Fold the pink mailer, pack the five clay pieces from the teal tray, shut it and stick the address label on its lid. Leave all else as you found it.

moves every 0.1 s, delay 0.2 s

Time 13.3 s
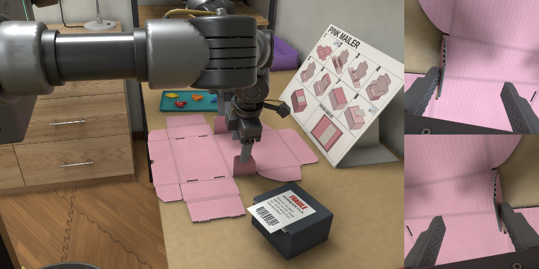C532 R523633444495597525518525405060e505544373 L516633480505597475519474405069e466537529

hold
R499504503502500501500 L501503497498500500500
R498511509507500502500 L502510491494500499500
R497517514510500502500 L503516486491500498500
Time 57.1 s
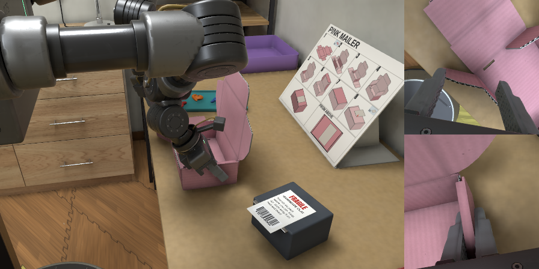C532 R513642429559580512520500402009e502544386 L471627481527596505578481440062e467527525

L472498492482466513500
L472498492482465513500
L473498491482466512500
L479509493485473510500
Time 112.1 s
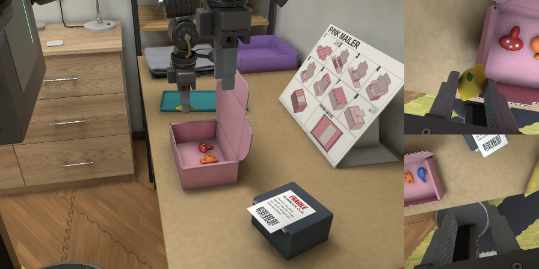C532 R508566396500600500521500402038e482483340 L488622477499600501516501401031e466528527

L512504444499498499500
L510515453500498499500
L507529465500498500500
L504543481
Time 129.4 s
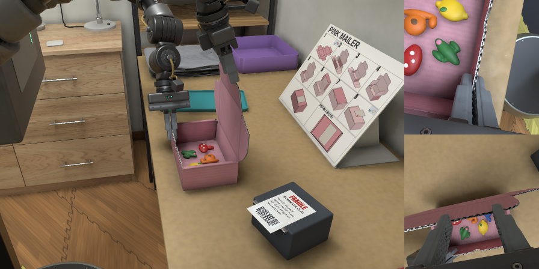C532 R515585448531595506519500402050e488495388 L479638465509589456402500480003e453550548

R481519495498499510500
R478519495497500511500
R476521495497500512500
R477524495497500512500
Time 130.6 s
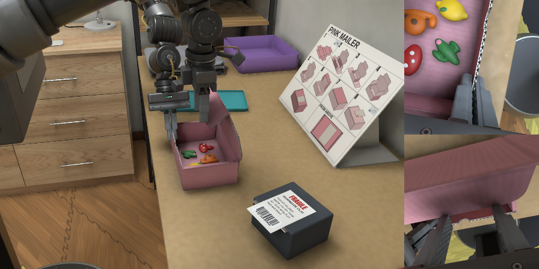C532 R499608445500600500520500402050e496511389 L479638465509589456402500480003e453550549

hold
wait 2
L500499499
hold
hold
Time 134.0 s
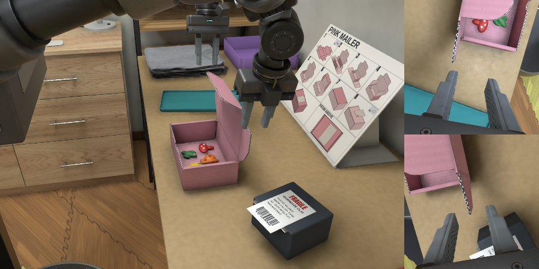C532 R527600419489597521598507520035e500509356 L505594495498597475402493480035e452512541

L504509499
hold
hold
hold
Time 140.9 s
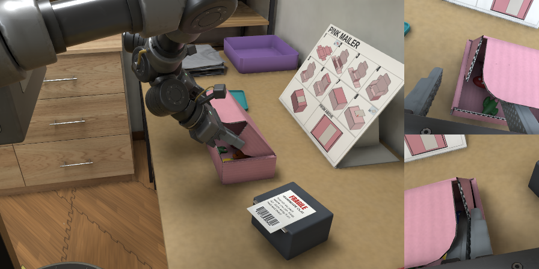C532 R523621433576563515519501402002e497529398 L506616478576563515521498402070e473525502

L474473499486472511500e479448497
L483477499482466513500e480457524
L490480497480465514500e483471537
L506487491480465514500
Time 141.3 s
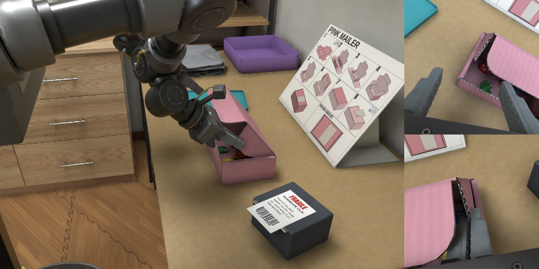C532 R522621433577563515518501402002e497529398 L494603477563573525549488414070e467502485

L523493487479465514500
L534497484479465513500
L537497484480466513500
L537497483480466513500
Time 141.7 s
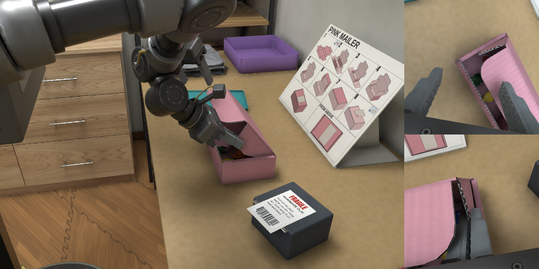C532 R522621433576563515518501402002e497529398 L498599473534591526587481453070e463496498

L536497483480466512500
L531504485483471510500
L525512488487478508500
L515520493492487505500
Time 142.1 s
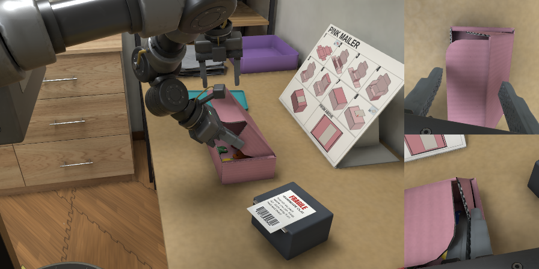C532 R522621433576563515518501402002e497529398 L513598466507599509600493504070e467504501

L506523498
L501517500
L500508500
hold
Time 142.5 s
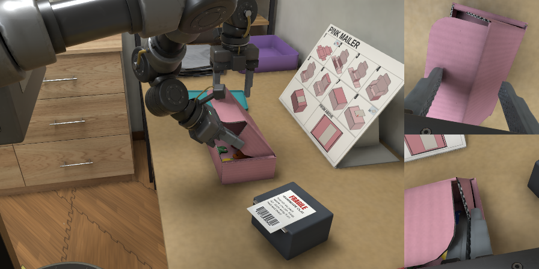C532 R522621433576563515519501402002e497529398 L518606464499600500598501520070e471515499

hold
R500500500500500500540
R500500500500500500540
R500500500501500501540
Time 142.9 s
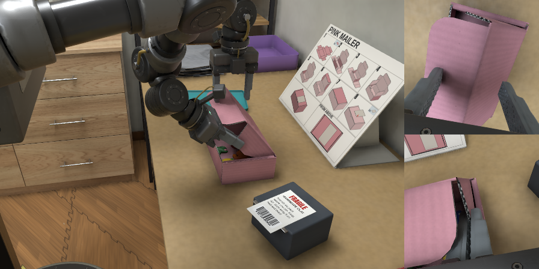C532 R522621433577563515518501402002e497529398 L518607464500600500598500520070e471516499

R500500500501500501540
R500500500500500500500
hold
R500500500
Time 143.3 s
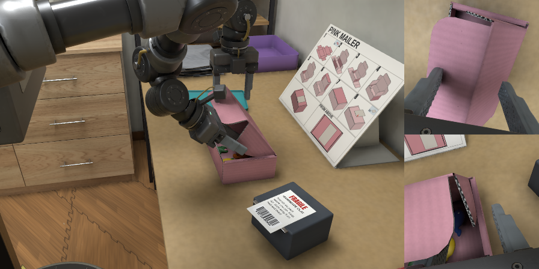C532 R522621433576563515519502402056e497529398 L519607464500600500598500520070e471516499

hold
R499499500
R488489498e489483516
R474478494
R469473487501499506500
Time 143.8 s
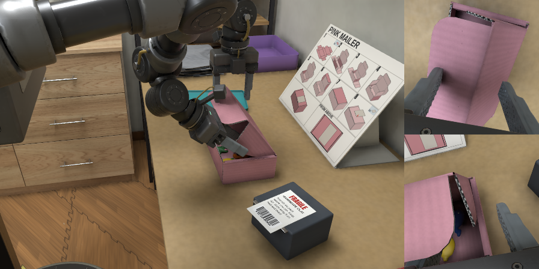C532 R522621433576563515518501402060e497529398 L518607464500600500598500520070e471516499

R475476479502497513500
R489486473503496519500
R501496471504496522500
R509501473505495525500 L501502498
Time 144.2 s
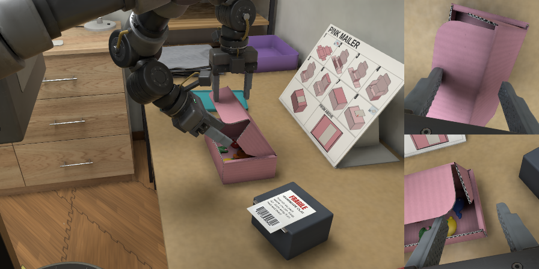C532 R512612428571569517520504402060e495516396 L518606464500600499598500520070e471516499

R517503477505494528500 L497506500
R527504482506493530500 L494510500
R541508496506494526500 L493513500e501505502
R552514510504495521500 L494515499e501505502
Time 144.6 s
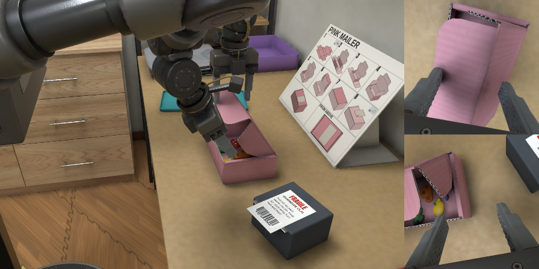C532 R514612417543587525523517404060e502517352 L518608464500600500598500520070e472517500

R556517518502496517500 L494515500
R555517520501497514500 L494514501
R547517521502498512500 L496509500
R539516522502499511500
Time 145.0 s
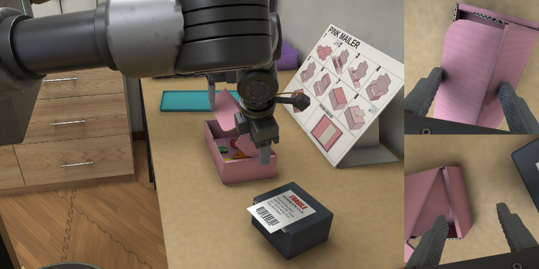C532 R533616419511594532522529407060e503527345 L515613463500600500598500520070e472519501

R530516527503499509500
R513518539504499505500
R498521549505500503500 L499501500
R489522553506500501500
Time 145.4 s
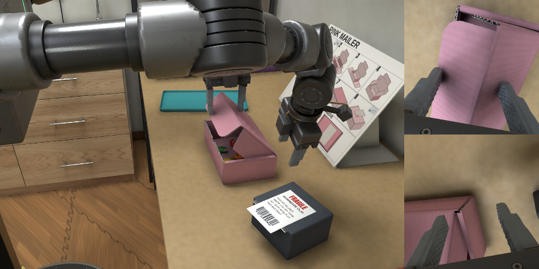C532 R550623428494594535519535408060e506536367 L515615463500600500598500520070e472520501

R487520550506500501500
R486518544505500500500
R487516536503501500500
R488514526
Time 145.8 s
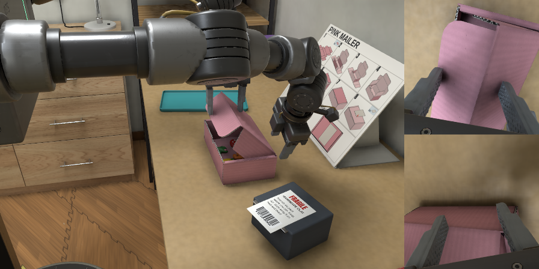C532 R548632448491590542518543412060e503547384 L514615463500600500598500520070e472520501

R490510518 L500503500
R495505509 L502510500
L505516501
L508519502
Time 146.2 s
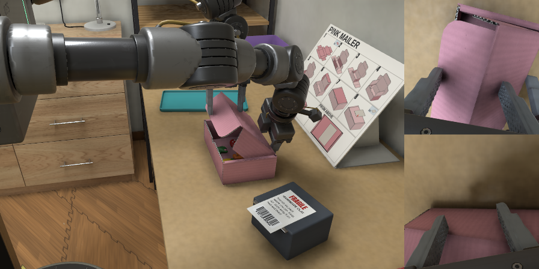C532 R543637460491589544518545412060e500553392 L514615463500600500598500520070e472520501

L509518502501499499500
L507517502502499494500
L503517501503500488500
L498515500503500484500
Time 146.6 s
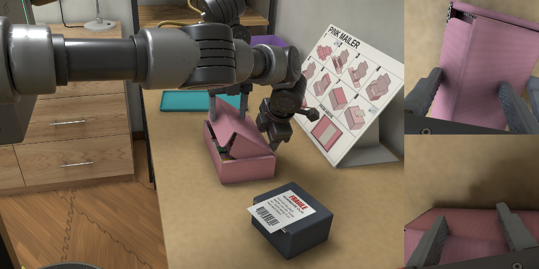C532 R542638461491589544518545413060e500553393 L517621463500600500598500520070e474525500

R499500500 L494513499502500487500
L488507497500500498500
L484505496498500510500
L486510497496500516500
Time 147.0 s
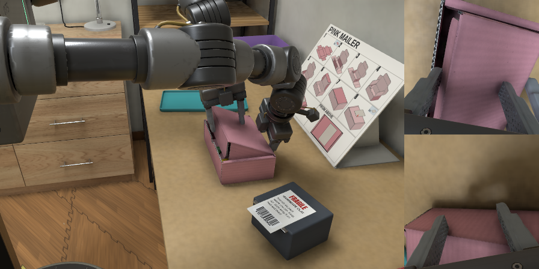C532 R542638461491589544518545413060e500553393 L516627463519598504596481520071e473527504

L491516498496500516500
R501501500 L495514500
hold
hold
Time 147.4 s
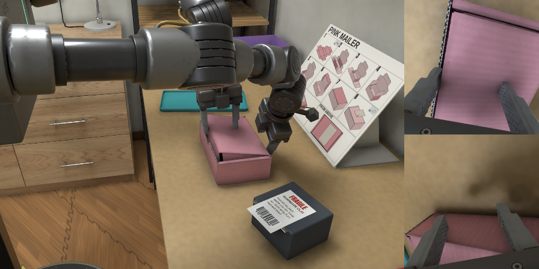C532 R542637461491589544518545413060e500553392 L512629462505600501598495520071e474530503

hold
hold
R503484493501501500500 L497495500e499492499
R504467485502502500500 L497488500
R502453475505506499500 L507490501
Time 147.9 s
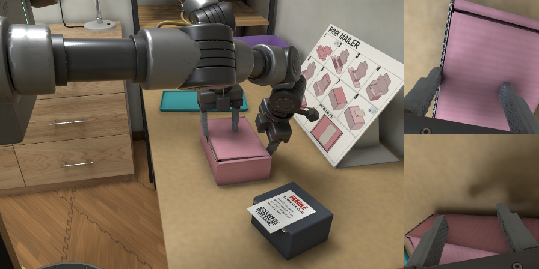C532 R542638461491589544518545413060e500553392 L511630462503600500598497520071e474531502

R497449468509510497500e514469420 L516499502500501502500
R495447462512513496500 L514510502500501501500
R493452458513515497500 L506515501
R488466452514517497500 L501511501
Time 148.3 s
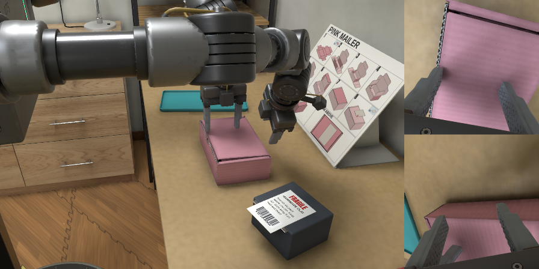C532 R543621452497586550512550414060e506542370 L514628463500600500598500520070e474529500

R483481446515518496500 L500501501
R481493442516518496500 L501484502501504500500
R481497440516518496500 L503468504501510500500
R479499440516518496500e455523422 L505468509502523499500
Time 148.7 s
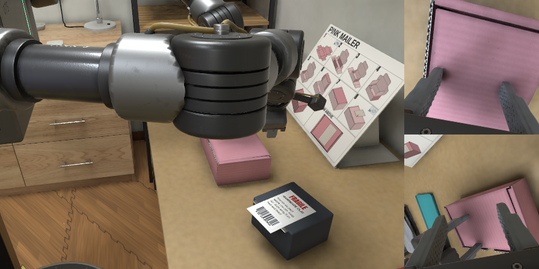C532 R538606433516575564496566425060e502541332 L515631463500600500598500519070e475532499

R478499440516518496500e449520430 L505479515503534498500
R479499440516518496500 L507487518503540498500
R480499439515518496500 L509489518503541498500e496487506
R480500438515518496500 L509489516503541498500e497493510
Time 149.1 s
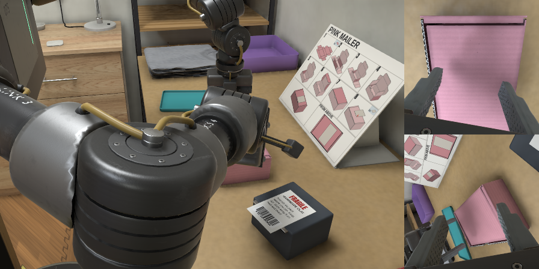C532 R530605408538558572484581444060e484550300 L517620467502600502599498489070e473522500

R481502439515518496500 L509488517504541498500e496493512
R486513450514517496500 L509488517504542497500e496494512
R492526465512515496500 L509489516503542497500e495493513
R500537481509511497500 L510490516503542498500e494494515
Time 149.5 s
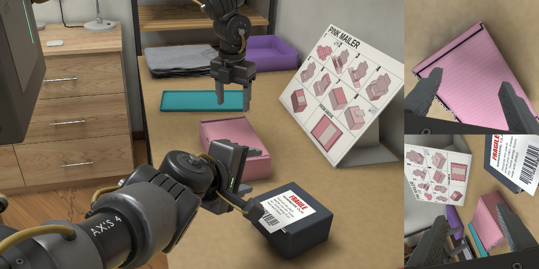C532 R521605383560540570477592468060e459554279 L521616474507600504576498436070e471518504

R506541495506507498500 L509490516503538498500e494492514
R507542503504505499500 L506493510502525499500
R505539505503504499500
R503524503
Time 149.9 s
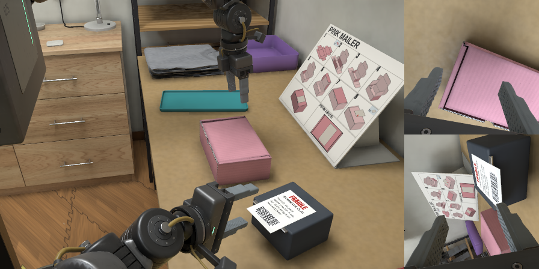C532 R520617373572528564477596484060e456563279 L525611480513599503528499404070e469515509

hold
hold
hold
hold
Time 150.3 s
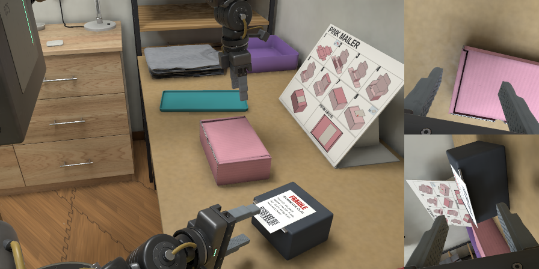C532 R522628375574525562477597487060e459572283 L525610481513599503520500402070e469514510

hold
R500500500500500500464 L500500500500500500460
L500500500500500500460
L499500500500500500460
hold
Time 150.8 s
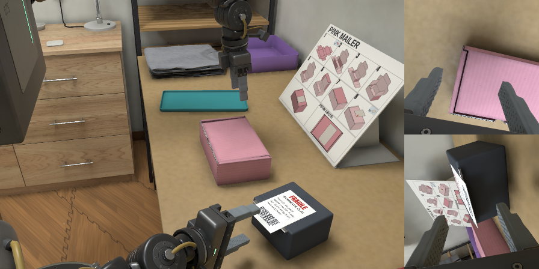C532 R522628375574526562477597487059e459572283 L525610481513599503520500402070e469514510

hold
hold
hold
L500500501500500500464
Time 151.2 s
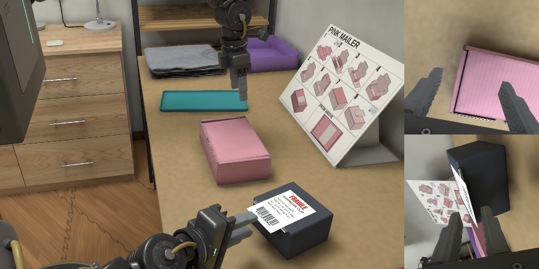C532 R522628375574526562477597487024e459572283 L525610481513599503520500402070e469514510

hold
hold
hold
hold
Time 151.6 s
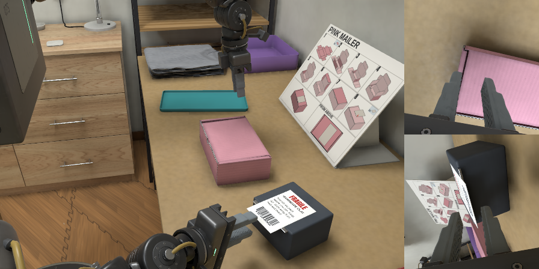C532 R522628375574526562477597487024e459572283 L525610481513599503520500402025e469514510

R503501503
R510503509
R515505513
R516506514
R511505511
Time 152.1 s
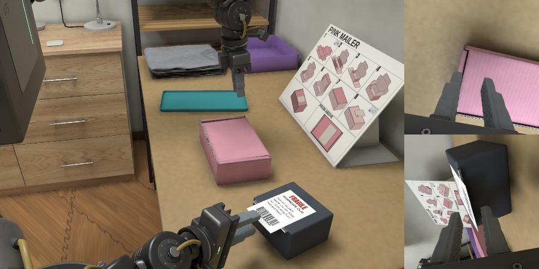C532 R525628377574525562478597487024e461573285 L525610481513599503520500402025e469514510

R505502506
hold
R500499500
hold
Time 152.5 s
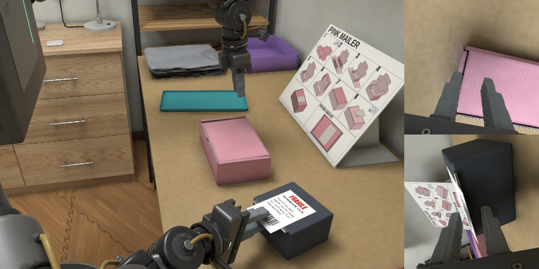C532 R528630381574526562477597487024e464576288 L525610481513599503520500402025e469514510

R500500500500501500476
R500500500 L500500500
R500500500500500500500
hold
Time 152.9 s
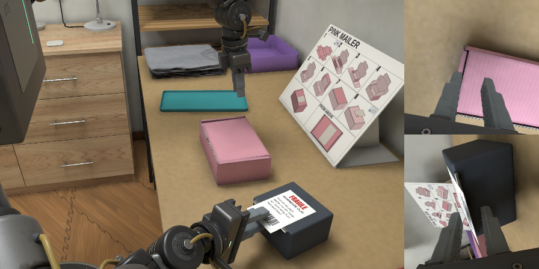C532 R528630381574526562477597487024e464576288 L525610481513599503520500402025e469514510

hold
hold
R499507499
R499503499
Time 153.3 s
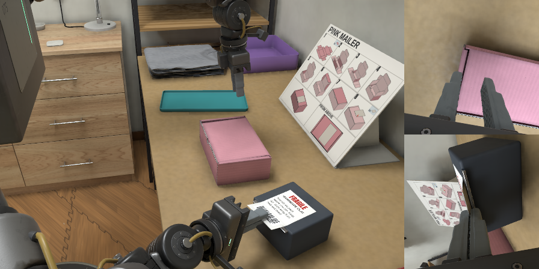C532 R529628381575523562479597489000e464576288 L525610481513599503520500402025e469514510

R499497499
R499490499
R499482499
R498477498
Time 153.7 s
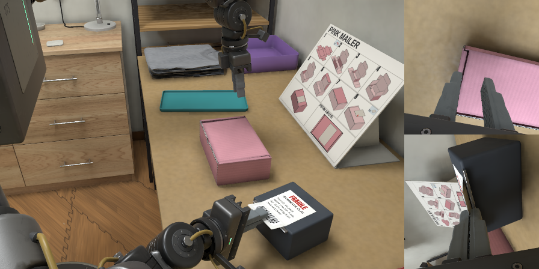C532 R529627381574525562478597488000e464575288 L525611481513599503520500402025e469514510

R498474499e498483492
R499473500e498482492
R499476500e497484493
R499484499
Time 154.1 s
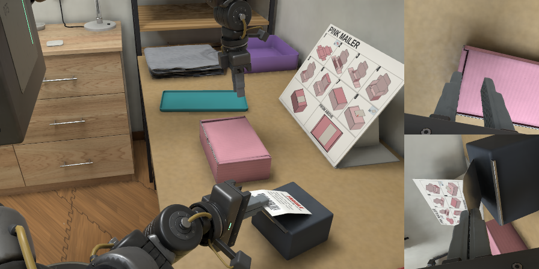C532 R528617380574525562477597487000e463569285 L525610481513599503520500402025e469514510

hold
hold
R500500501
hold
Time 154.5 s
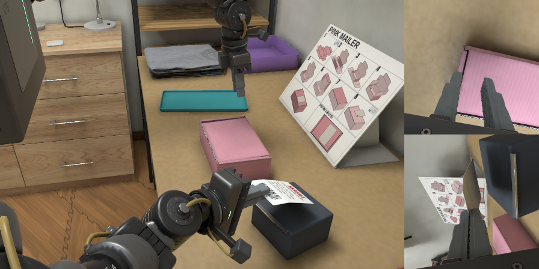C532 R528612380574526562477597487000e462565283 L525610481513599503520500402025e469514510

R498500512500501499500
R493501532501504497500
R490502547502506495500
R489503553502507494500
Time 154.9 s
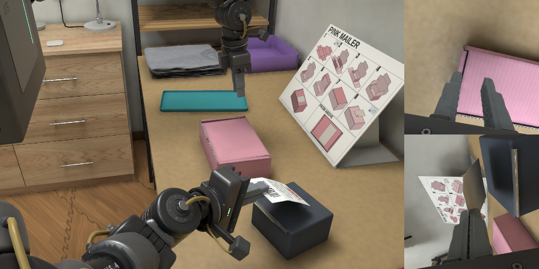C532 R527612383575525561478597488000e463566284 L525610481513599503520500402025e469514510

R488503553502507494500e518562557
R487503552502507495500e511563564
R487502551502507495500
R487502552502508495500e483568571
